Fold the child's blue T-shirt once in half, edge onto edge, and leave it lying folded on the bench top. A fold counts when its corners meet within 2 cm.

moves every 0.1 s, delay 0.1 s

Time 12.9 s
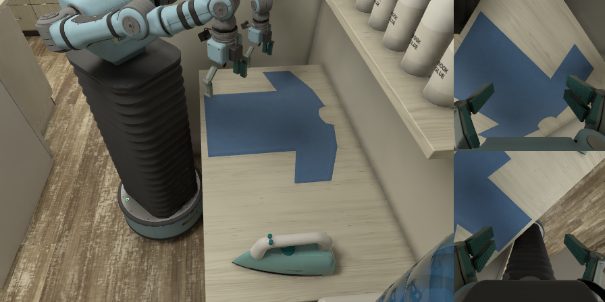C549 R502641431500600500434500425120e447600448 L535685532500600500566500575120e510585567

hold
R498500495
R493502476
R482505445501500499500
R466509414
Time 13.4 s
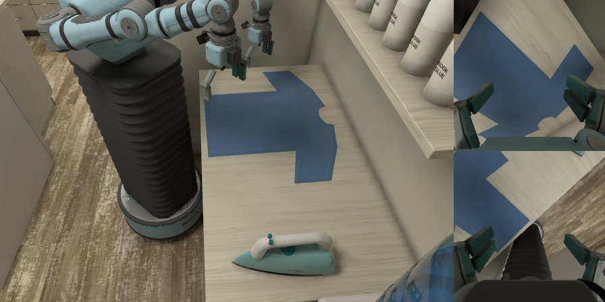C549 R500641426500600500434500425120e446601446 L535686532500600500566500575120e511586567

R450513397501500499500e472513444
R439515398e468516446
R439515414498500501500e469515455
R454510444e477510472
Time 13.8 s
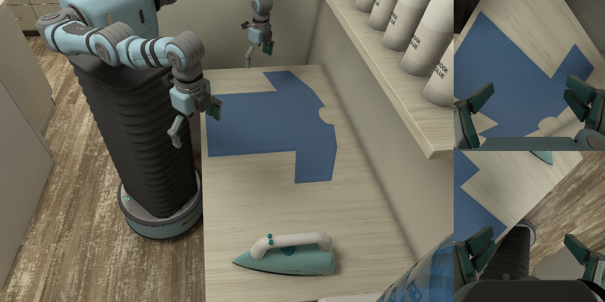C549 R480647386502600503435503424120e436605425 L535685532500600500566500575120e511586567

R477504475
hold
R501499501
hold
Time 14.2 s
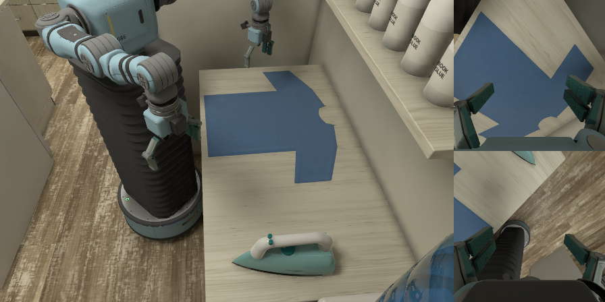C549 R471649376501600501435501424120e430607417 L535685532500600500566500575120e511586567

hold
L499499499
L501498501499502500500
L504497505498504499500
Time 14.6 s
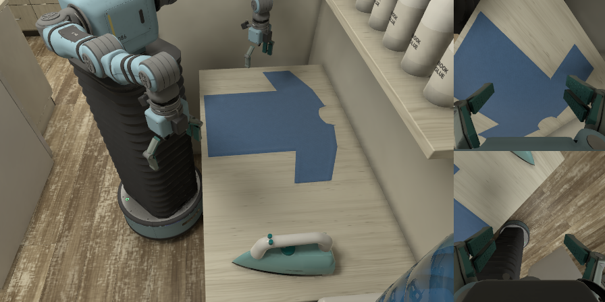C549 R471649376500600500435501424120e430608417 L535685532500600500566500575120e511585567

L507496509497506499500
L510496512496509498500
L512496514495512498500
L512498514494514497500
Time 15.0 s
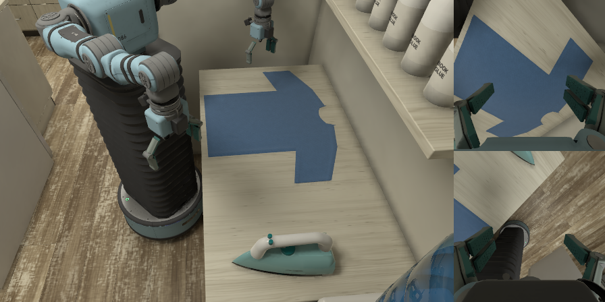C549 R471649376500600500435501424120e430608417 L538684536502600494574503568120e509589576

L511501514493516497500
L510505513493518496500
L508510511493521496500
L505516505492523495500e488561526
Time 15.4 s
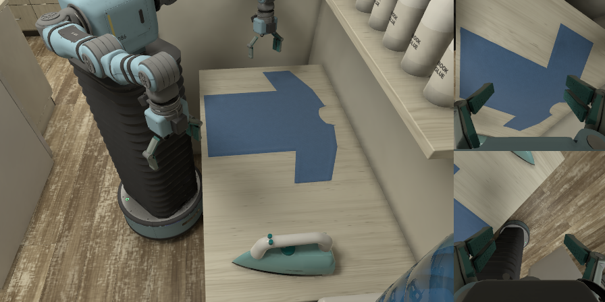C549 R471649376500600501435501424120e430608417 L543684541503598483588506548120e505603592

L502521497490525495500e488571518
L499525486489526495500e490578505
L495526475489527495500
L491526462489529494500
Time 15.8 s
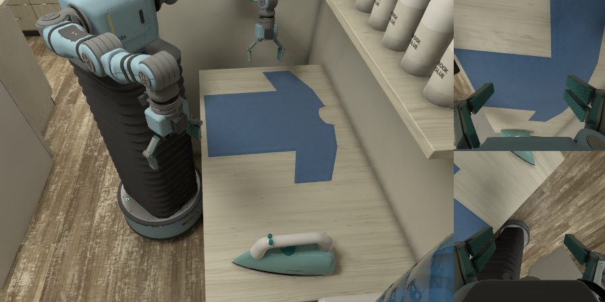C549 R471649376501600500435501424120e430608417 L543694537499594465600504507120e500638598

L488523449488532494500
L485518440487533493500
L481511433487533493500
L477504428486533492500
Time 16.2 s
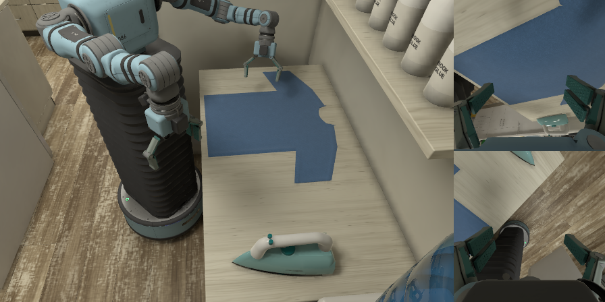C549 R471649376500600500435500424120e430608417 L538702517489588453594494467120e499660585

L474495427486533492500
L472489429487532492500
L471484436488529492500
L471481442488527492500
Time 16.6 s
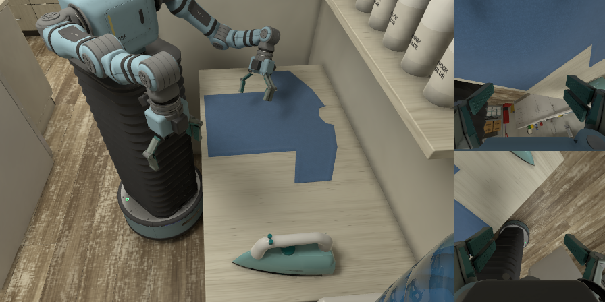C549 R471649376500600500435500424120e430608417 L526699485472580446564474428120e498675550

L474480452489524493500
L477481462491520494500
L481484471493515496500
L486488480495510497500
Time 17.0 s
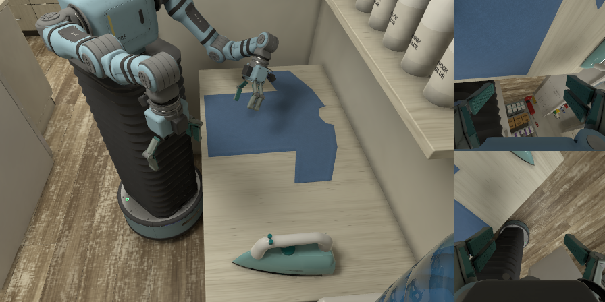C549 R471649376500600500435501424120e430608417 L516691468463576446537459417120e496674532

L493494491497505499500
L498497497
hold
L500500501500500500500
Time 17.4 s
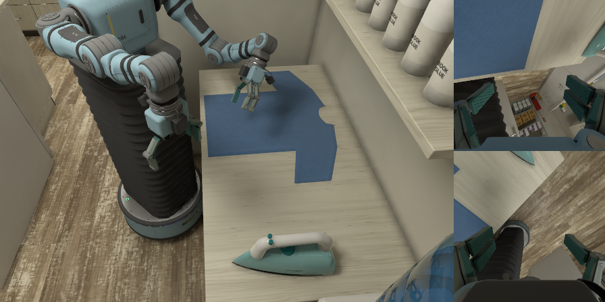C549 R471649376500600500435501424120e430608417 L515690465461575446533457416120e495674530

hold
L497503498500500500460
L491510493499501501460
L483517488499502502460
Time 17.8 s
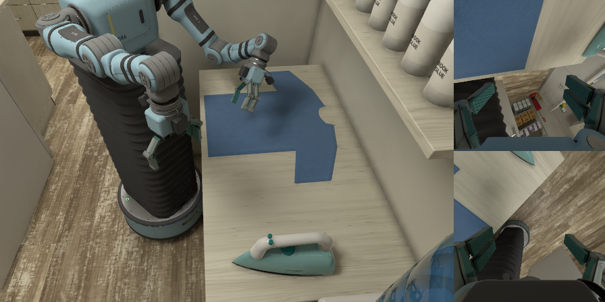C549 R471649376500600500435501424120e430608417 L514691465461575446533457416114e495674530

L475524483502503501460
L470529480505503499460
L467531478507503497460
L467533478507503497470
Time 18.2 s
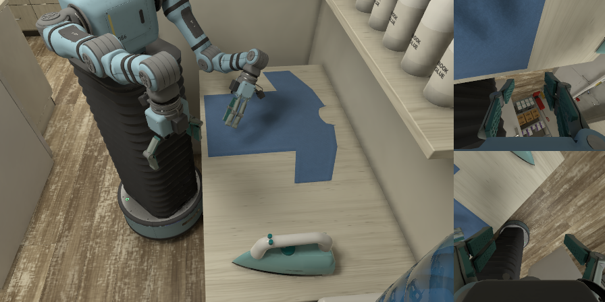C549 R471649376500600500435500424120e430608417 L502703456458577453528461412037e483679521

L468534478508504497500
L472535479510505497500
L480531484511505497500
L487527489511504497500
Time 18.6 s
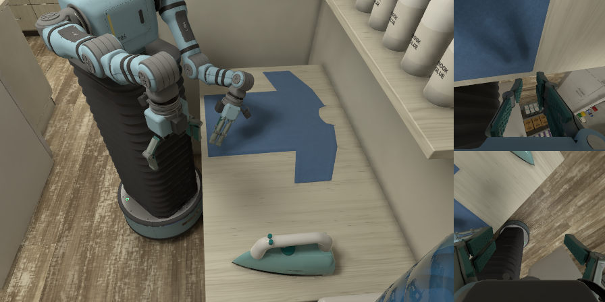C549 R471649376501600500435501424120e430608417 L490717448457584467521473406026e473678509

L494518493509503497500
L497511496507502497500
hold
hold
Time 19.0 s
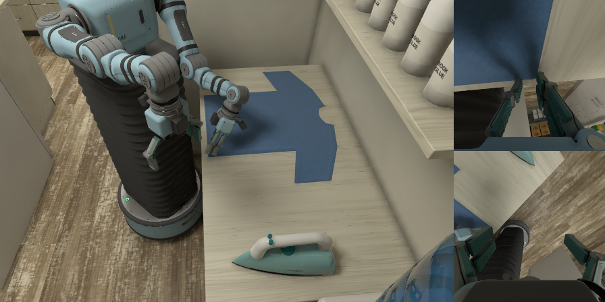C549 R471649376500600500435501424120e430608417 L488723446458588477517482403026e473674505

hold
hold
hold
L500502500
L500503500
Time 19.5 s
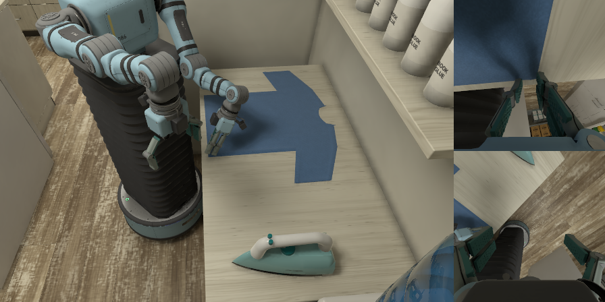C549 R471649376500600500435501424120e430608417 L488723446459588476517482403026e472674504

L500503500
L500502500
L500503500
hold
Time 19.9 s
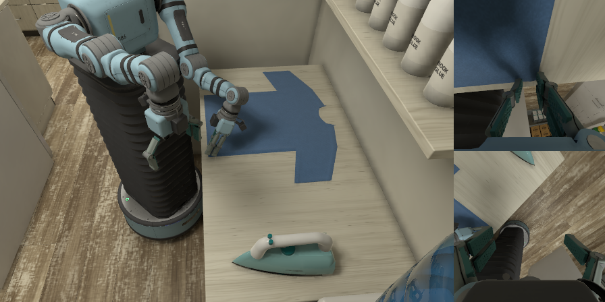C549 R471649376500600500435501424120e430608417 L488724446459588476517482403026e472674504

L501501501
hold
L500501500
hold
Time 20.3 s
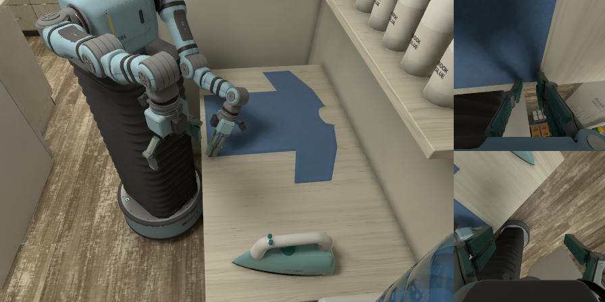C549 R471649376500600500435501424120e430608417 L488724446459588476517482403026e473675505

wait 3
L500502500
hold
L500502500
L500503500
hold
hold
L500502500500500500490
L500502500500500500490
L500503500500500500475
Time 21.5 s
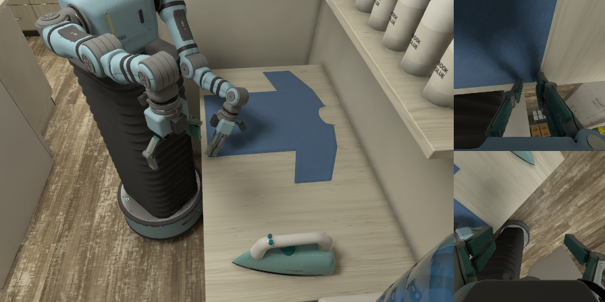C549 R471649376501600500435501424120e430608417 L488725446459588477517482403016e473674505

L500502500
hold
L499502501500500500500
hold
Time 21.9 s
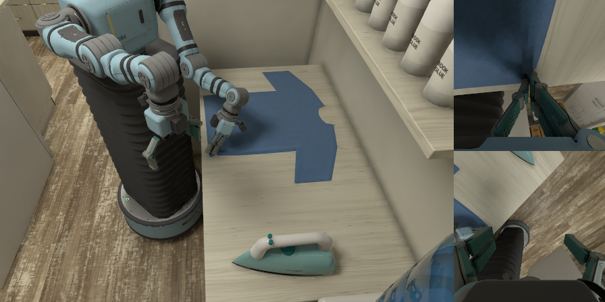C549 R471649376501600500435501424120e430608417 L488725445459588476517482403001e473674505

hold
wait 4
L500499504498499502500
L500495509495498503500
L501489515491496503500
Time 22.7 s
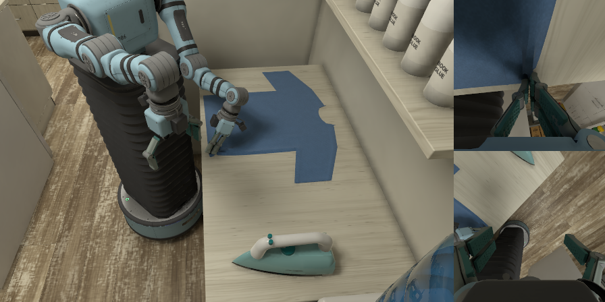C549 R471649376501600500435501424120e430608417 L488725446459588475518481403001e472675505

L501483521489495504500
L501475529487494503500
R500499501 L500468536486494501500
L499464539488496497500
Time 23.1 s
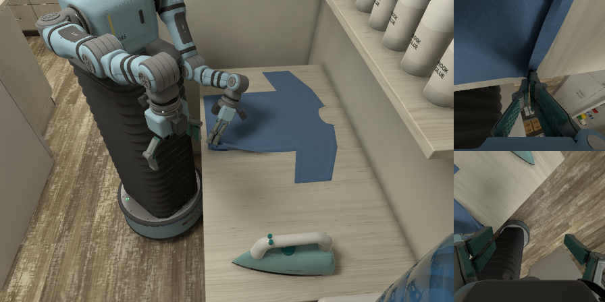C549 R471649376500600501435501424120e430608417 L489717454460582459526467409001e469684518

L499462539490498494500
L499462538492499494500
L499461538494499495500
L500461536496499497500
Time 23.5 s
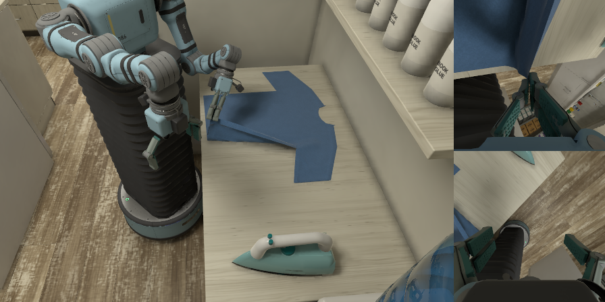C549 R471649376500600501435501424120e430608417 L490702470471578444527450417001e469690537

L500463537499499499500
L499476541504501497500
L497492543508502495500
L496514543511504495500
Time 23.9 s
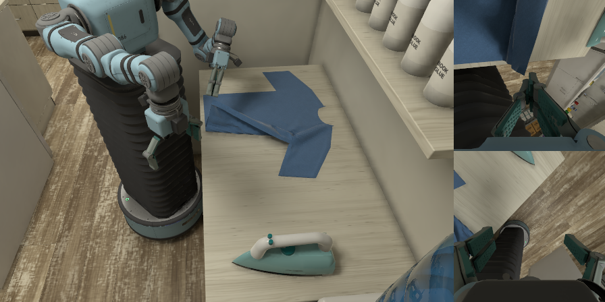C549 R471649376500600501435501424120e430608417 L490687488479580443525448418000e484684561

L495531540513504497500
L496526526510503499500
hold
hold
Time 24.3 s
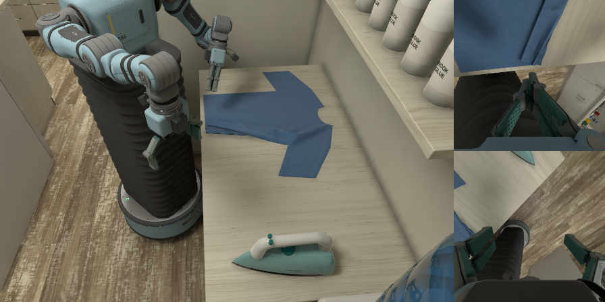C549 R471649376500600500435501424120e430608417 L488696501481587455520458411000e482682571

hold
L500505495499502497520
L499509490497504493500
L499513486495506490500
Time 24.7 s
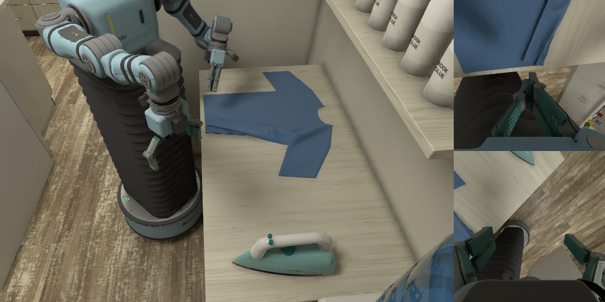C549 R471649376500600500435501424120e430608417 L488696501481588456518459411000e481683570

L499515483494508488500
L499520478495509487500
L500524474497511487500
L500527473501511492500
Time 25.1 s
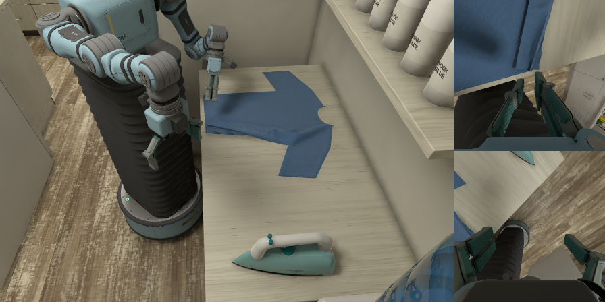C549 R471649376500600500435500424120e430608417 L488703494489586451502451413020e468690561

L500528476504509497500
L500525481505506500500
L500520487505504501500
L501511493503502501500
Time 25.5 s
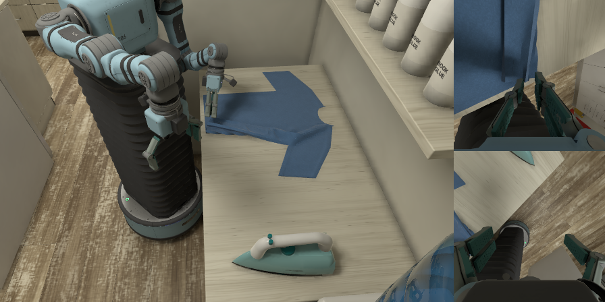C549 R471649376501600500435501424120e430608417 L488714483487588455487454412020e457693544

hold
L500499500500500499500
hold
L500500500
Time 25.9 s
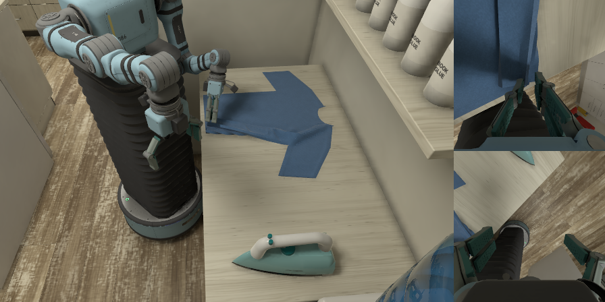C549 R471649376500600500435501424120e430608417 L488717482485590458486456411020e456693541

L500501500
L501506500502500498500
L501512500504500497500
L500515499504500497500
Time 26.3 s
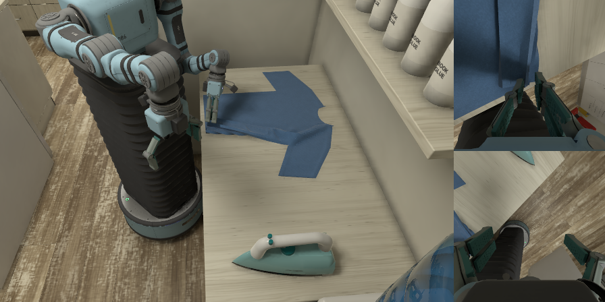C549 R471649376500600500435501424120e430608417 L488719482487591460485458411020e454693539

L499514499504500497500
L499508500
L500503501501500498500
L500500501
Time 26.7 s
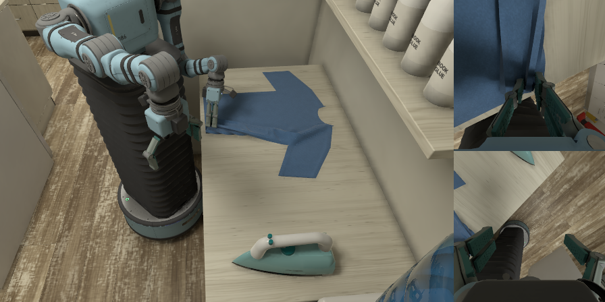C549 R471649376500600500435501424120e430608417 L488723481489593464484462409020e452693537

hold
hold
L500501500500500500493
L500503500
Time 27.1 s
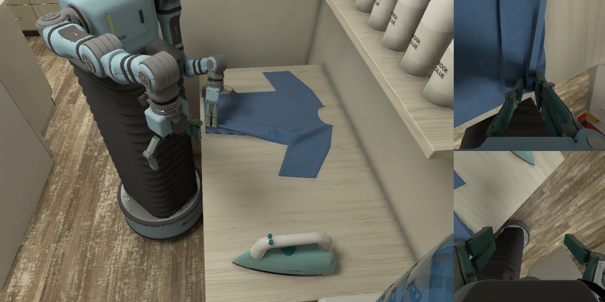C549 R471649376500600500435501424120e430608417 L488723481490593464483462409020e451693537

hold
hold
hold
hold
hold
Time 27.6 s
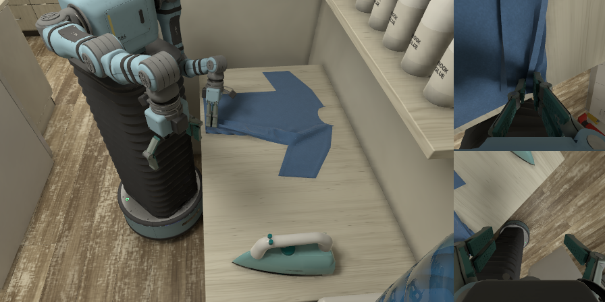C549 R471649376500600500435501424120e430608417 L488724482490593464483463409013e451693538

hold
L500500499500499500494
L500500500500499500494
L500500500500500500495
hold
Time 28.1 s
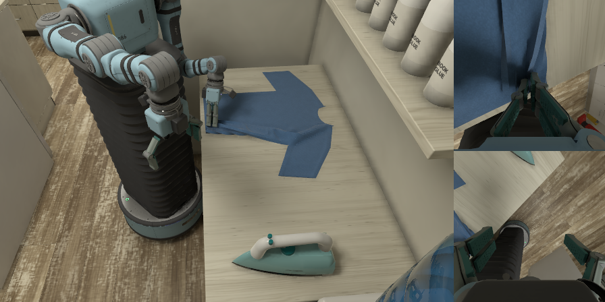C549 R471649376500600500435501424120e430608417 L488724481490593464484463409003e451693538

hold
hold
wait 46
L500493502498500500500
L500486504497500500500
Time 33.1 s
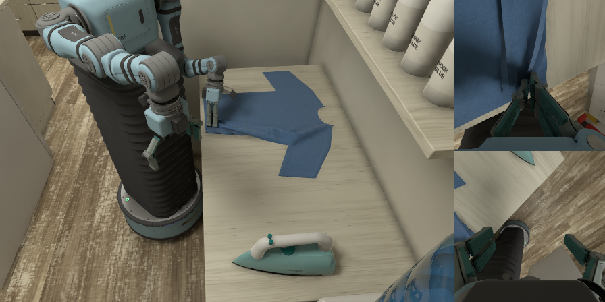C549 R471649376500600500435501424120e430608417 L488723482490592463484462409002e451693538

L500480505495499500500
L500477506494499500500
L500478506494499500500
L499481505495500500500
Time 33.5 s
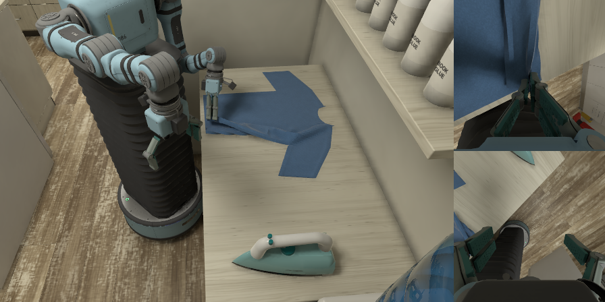C549 R471649376500600500435501424120e430608417 L488714484492589456485455412002e454694543

L499488503
hold
hold
L500500500
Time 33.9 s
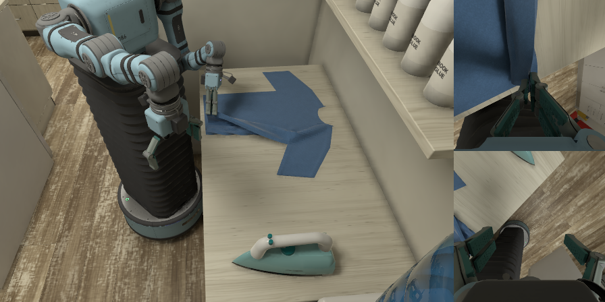C549 R471649376500600500435501424120e430608417 L488711485492588454485453413002e456694545

hold
hold
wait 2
L501491502497498500500
L501482504494497501500
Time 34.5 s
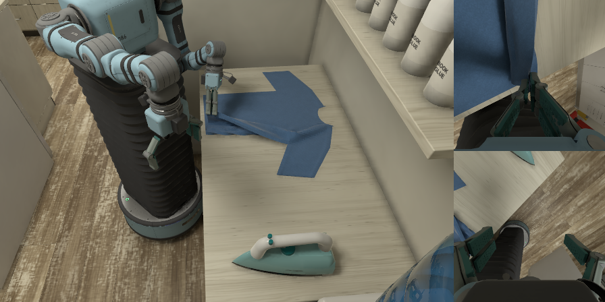C549 R471649376500600500435501424120e430608417 L488711485492588454485453413002e456694545

L502471507493495504500
L502465509494494508500
L503459513497493512500
L504461517501493514500
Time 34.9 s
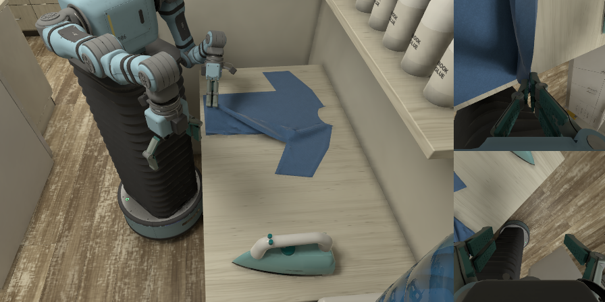C549 R471649376500600500435501424120e430608417 L489701487491584446493446416002e466692553

L504475525506494512500
L503494532510495509500
L500514534512497506500
L498528534512498503500
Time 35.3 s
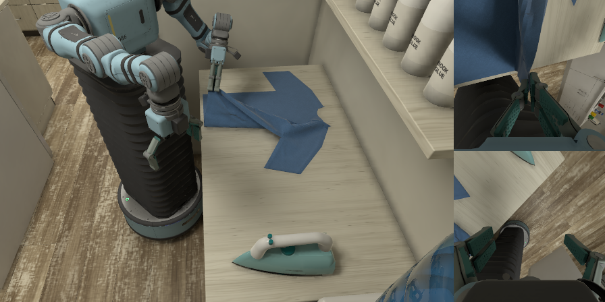C549 R471649376500600501435501424120e430608417 L491691497484586451509452413002e484682566

L497534533512499499500
L497536532512499496500
L496536531512499494500
L495536529512499492500
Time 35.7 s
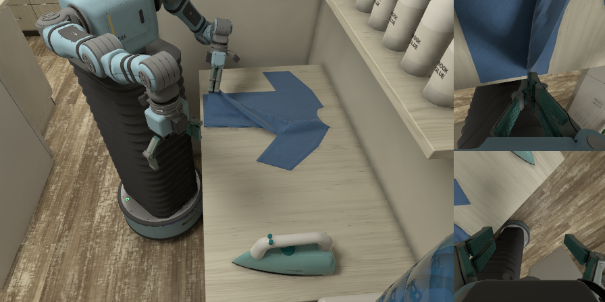C549 R471649376500600500435501424120e430608417 L490704510485592465511467406002e479680579

L495534527512499491500
L495532525511499491500
L496526522509500492500
L497519517507500493500
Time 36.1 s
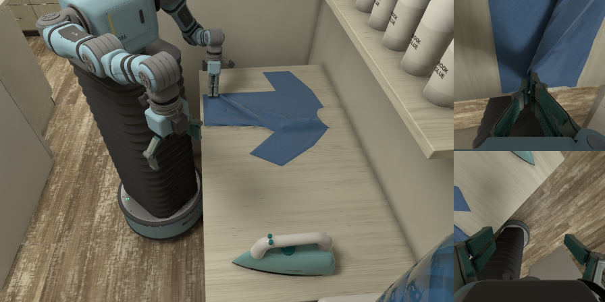C549 R471649376500600500435501424120e430608417 L488720522496598481509481402002e461684583

L499510510505500496500
hold
L500500500
hold
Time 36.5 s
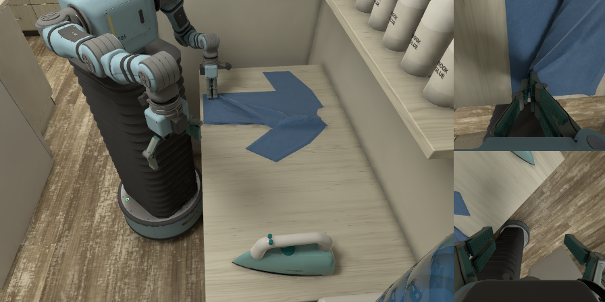C549 R471649376500600500435501424120e430608417 L487723526501599486508486401002e457685583

hold
hold
hold
L500499500500500500528
L500499501
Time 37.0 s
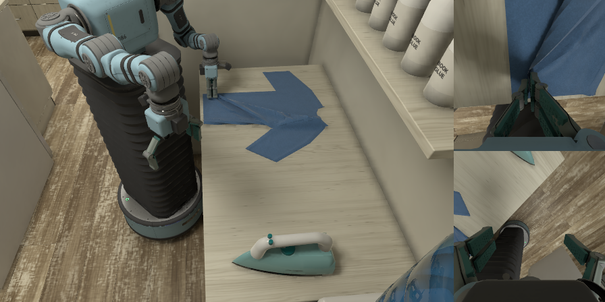C549 R471649376500600500435501424120e430608417 L487723526501599486508486401002e457685582

L500499508499500500500
L500496515499500502500
L501486517497500506500
L503477512495501508500
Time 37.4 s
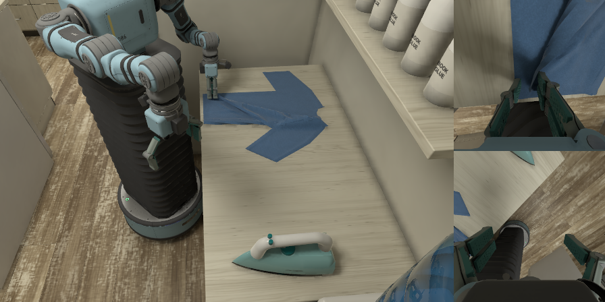C549 R471649376501600501435501424120e430608417 L487722529499599485509485401030e465676594

L510476491491503506500
L518481469487505502500
L523484455486507499500
L525485450486507498500
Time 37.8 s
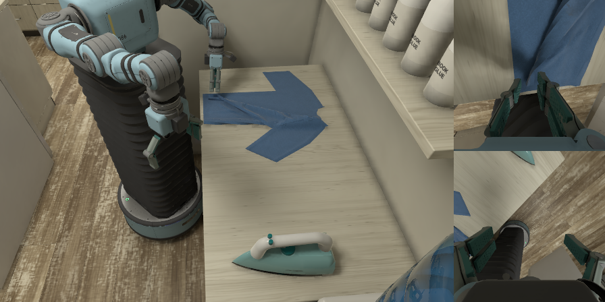C549 R471649377500600500435500424120e430608417 L491714526493596475506475403030e477667597

L526485448486508498500
L527487450488508498500
L529493450493508495500
L529500452498508493500
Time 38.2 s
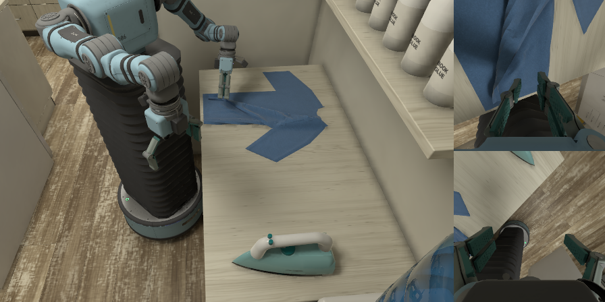C549 R471649376501600500435501424120e430608417 L502708506490591459495458409030e481679578

L529504450501508491500
L528506450503508489500
L526506453506507486500
L524505457509507485500
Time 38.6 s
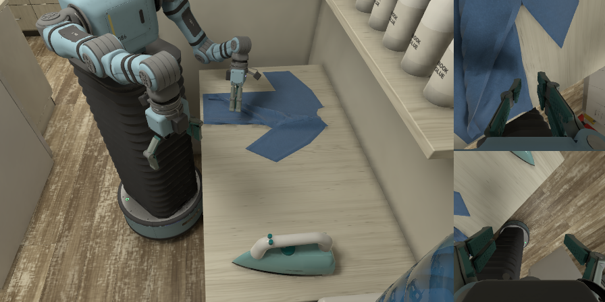C549 R471649376501600500435500424120e430608417 L514710487494592460480460411030e481687547

L524504457509507485500
L526505454508508486500
L528506452506508487500
L528506452504509489500
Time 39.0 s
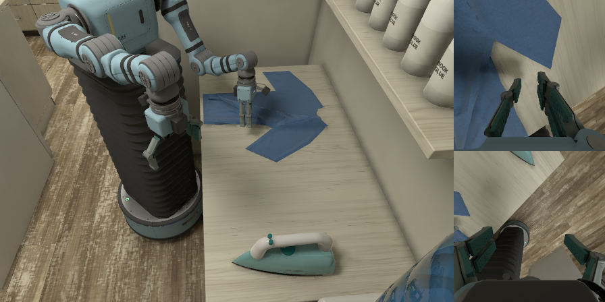C549 R471649376501600500435500424120e430608417 L526714466507596473463477410030e480679517

L527505455504508489500
L523503461504507489500
L519502467501506491500
L515501474499505494500
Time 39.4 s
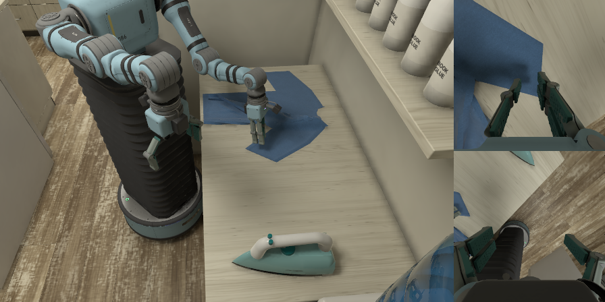C549 R471649376501600500435500424120e430608417 L535716451515597478452488413030e485668506

L508500486
L503499494
hold
hold
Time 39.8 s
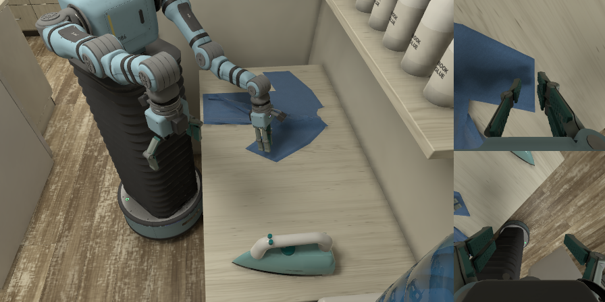C549 R471649376500600500435501424120e430608417 L539717444518596478448490415030e488661501

L500506501500501499496
L501513501
L502515501501501500500
L502513500
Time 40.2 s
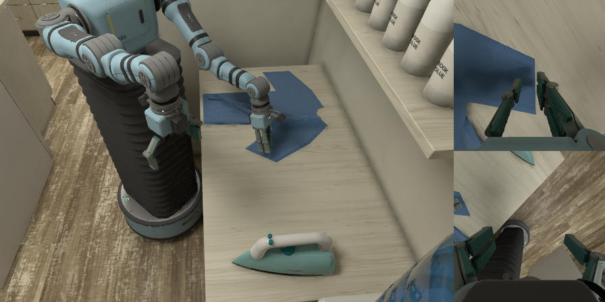C549 R471649376501600500435501424120e430608417 L540719444519596477447490416026e488661501

L501509500499501501500
L500505501498501502500
hold
L500500501499500501500
